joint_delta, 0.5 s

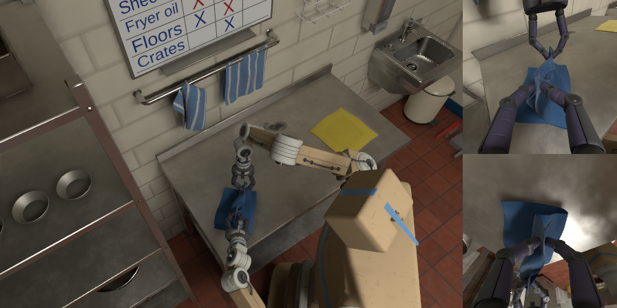R joints 120 -13 139 88 64 27 16, 440 -269 974, -3 23 -97, -99 -14 0, 2, tips 0 -6 145, 0 13 145. L joints 46 3 -46 81 -50 -18 125, 442 -140 987, 22 -89 -41, -98 -19 -11, 0, tips 0 7 147, 0 -9 149. Torso joints 525. Camera 298 440 2299, 14 -55 -83, -98 -20 -3

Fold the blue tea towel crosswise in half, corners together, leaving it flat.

R446492478428517476582498t500510495i500485494 L554480502331484599459500t500469480i500544468
